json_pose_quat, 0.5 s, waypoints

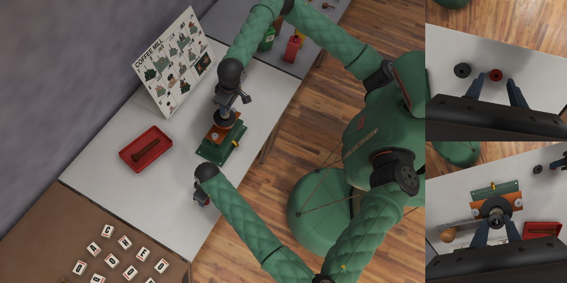R 715 68 238, 0 0 -100, 38 93 0, 33. L 739 356 35, 0 0 -100, 38 93 0, 48. Camera 691 897 1384, 4 -51 -86, -99 -15 4
{"right": {"position": [0.715, 0.068, 0.238], "rotation": [0.000, 0.191, 0.982, -0.001], "gripper": 0.033}, "left": {"position": [0.739, 0.356, 0.035], "rotation": [0.001, -0.192, -0.981, 0.000], "gripper": 0.048}}

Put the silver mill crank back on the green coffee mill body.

{"right": {"position": [0.715, 0.067, 0.235], "rotation": [-0.001, 0.191, 0.982, -0.001], "gripper": 0.000}, "left": {"rotation": [0.001, -0.192, -0.981, -0.001]}}
